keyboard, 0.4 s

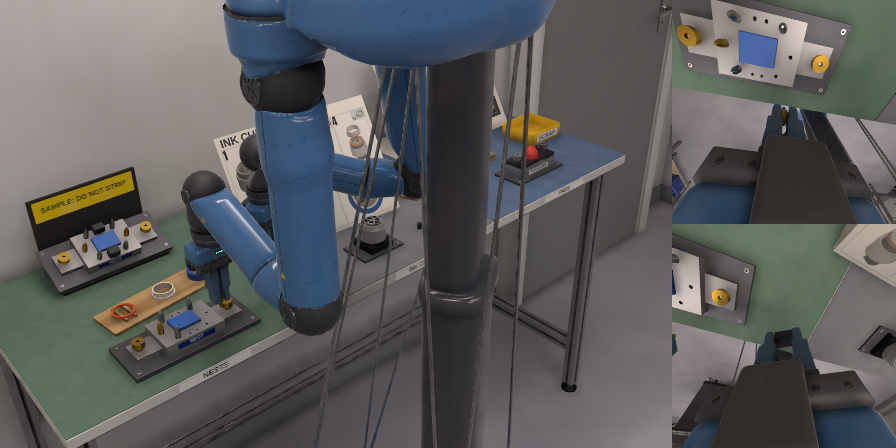R -181 851 1386, 0 100 0, 37 0 93, 25. L -267 853 1236, 0 100 0, 78 0 63, 10. Base. Camera 968, -2 50 87, 100 5 0

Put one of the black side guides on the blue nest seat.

R> x25 L> a36 f20 w35 x10
